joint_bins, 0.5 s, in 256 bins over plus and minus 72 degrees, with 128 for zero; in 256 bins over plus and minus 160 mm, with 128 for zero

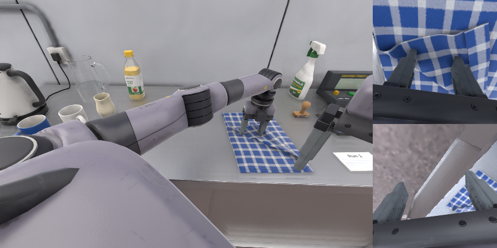R joints 116 9 -83 94 -63 99 -92, 341 5 242, 0 0 -100, 0 100 0, 94. L joints 82 10 -69 24 -111 91 53, 628 238 17, 0 0 -100, 65 -76 0, 58. Torso joints 384. Head 47 38. Camera 117 63 421, 54 58 -61, 73 -68 0

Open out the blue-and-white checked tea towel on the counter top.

128 128 128 128 128 128 128 255 131 119 128 111 128 125 131 157 128 128 128
